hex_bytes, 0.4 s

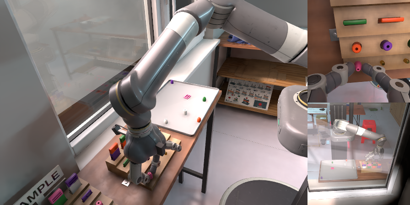R -54 510 387, 4 100 4, 59 -5 81, 11, tips 0 -19 176, 30 117 163, 0 15 178, -30 117 163. Camera 552, -5 56 83, 100 8 0

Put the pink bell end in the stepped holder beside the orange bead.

8017FF805800800800F1580080080080080080080081F810800800800
